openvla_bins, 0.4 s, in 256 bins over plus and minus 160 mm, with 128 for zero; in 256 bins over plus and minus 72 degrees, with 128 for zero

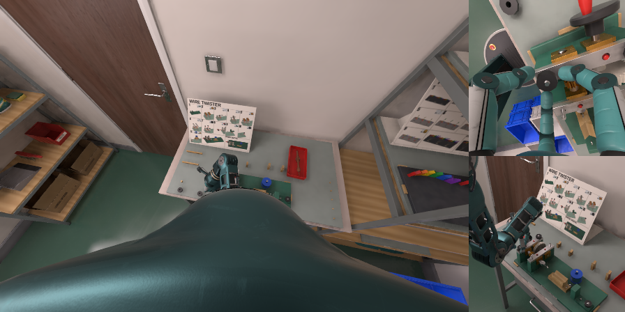R -90 167 822, 0 50 87, 89 -39 23, 36, tips 0 -27 152, 23 13 152, -23 13 152. Base. Camera 919, 0 -50 -87

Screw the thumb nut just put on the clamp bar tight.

128 128 128 128 128 128 45 128 134 128 125 127 128 131 126 128 128 128 128
